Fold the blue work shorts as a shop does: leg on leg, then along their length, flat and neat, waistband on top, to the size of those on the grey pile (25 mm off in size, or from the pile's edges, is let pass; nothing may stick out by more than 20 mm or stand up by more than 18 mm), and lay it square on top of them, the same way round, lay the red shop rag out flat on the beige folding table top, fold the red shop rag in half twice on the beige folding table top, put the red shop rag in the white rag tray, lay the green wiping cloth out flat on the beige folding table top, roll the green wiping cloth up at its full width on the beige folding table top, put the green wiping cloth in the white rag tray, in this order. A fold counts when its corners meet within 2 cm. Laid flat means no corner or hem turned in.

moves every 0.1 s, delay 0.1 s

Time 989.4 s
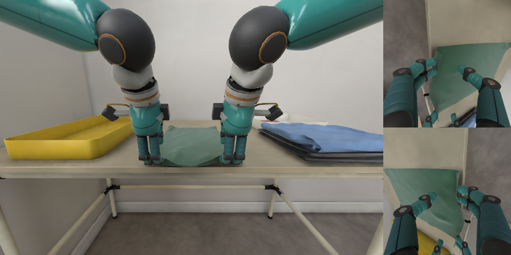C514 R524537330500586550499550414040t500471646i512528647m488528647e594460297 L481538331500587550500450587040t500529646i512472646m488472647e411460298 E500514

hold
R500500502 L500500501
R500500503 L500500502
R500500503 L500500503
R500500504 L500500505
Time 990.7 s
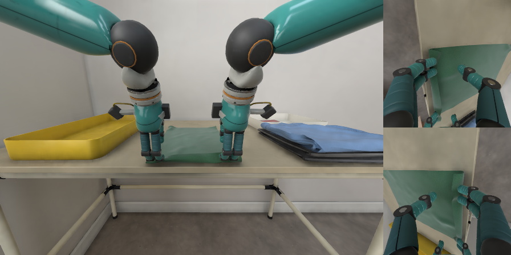C514 R525538336500589546499546411040t500471646i512528647m488528647e594460297 L480539336500589546501454589040t500529646i512472646m488472647e411460298 E500514

R501503504498500500500 L499503505498500500500
R501503503498500500500 L499503502
R500503502 L499503501
R500503501 L499502501
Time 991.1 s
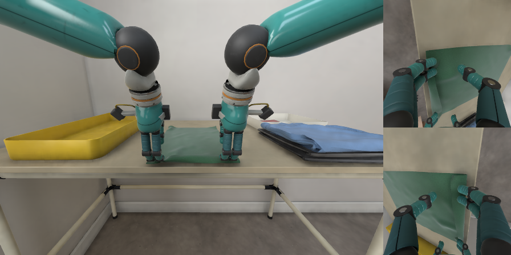C514 R526539338500590544499544410040t500471646i512528647m488528647e594460297 L480540338500590544501456590040t500529646i512472646m488472647e411461298 E500514

L499501501
hold
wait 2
R500500500 L500499500
R500501500 L500497501
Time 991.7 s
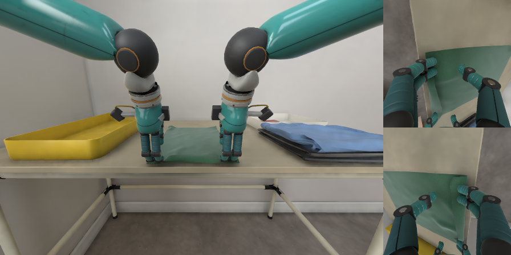C514 R526540338500590544499544410040t500471646i512528647m488528647e593461297 L480540338500590544501456590040t500529646i512472646m488472647e411461298 E500514

L500495501
R500502499 L500495501
L500494501
L500493500
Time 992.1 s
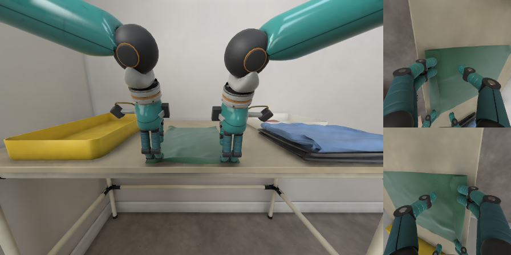C514 R526541338500590544499544410040t500471646i512528647m488528647e593461297 L480538339500590544501456590040t500529646i512472646m488472647e411460298 E500514

R501501500 L500493499
L500493499
R500500500 L500493499
L500494499
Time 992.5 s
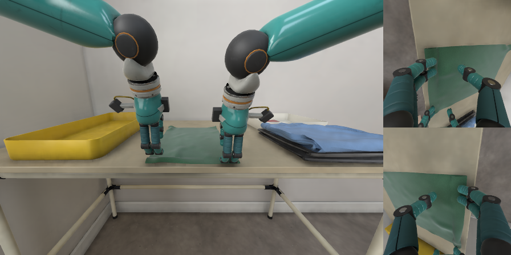C514 R526541338500590544499544410040t500471646i512528647m488528647e594461297 L480535338500590544501456590040t500529646i512472646m488472647e411459297 E500514

L500495499
hold
L500498500
hold
